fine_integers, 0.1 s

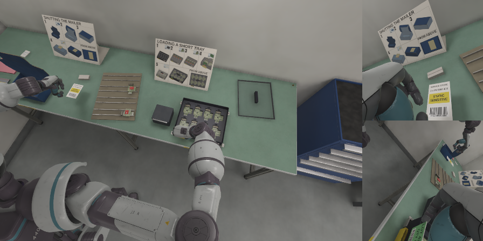R 368 -650 112, 29 -11 -95, 36 93 0, 33, tips 21 20 154, 21 94 155, 8 55 88. L 724 99 165, 0 1 -100, -99 -10 0, 6, tips 24 -39 133, 26 -77 135, 9 -55 93. Base. Camera 12 -614 1112, 41 -3 -91, -10 -99 -1
36760,-64986,11206,5138,27856,-804,3350,2145,2027,15350,2150,9369,15476,847,5464,8838,72422,9909,16468,-23278,20986,40,645,2441,-3898,13290,2632,-7709,13506,898,-5457,9285,0,0,0

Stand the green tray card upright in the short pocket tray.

36673,-64982,10872,5137,27873,-856,2964,2143,2286,15337,2170,9109,15458,840,5454,8890,72402,9951,16484,-23278,20985,39,657,2447,-3904,13290,2620,-7706,13498,898,-5461,9299,-5,-6,0
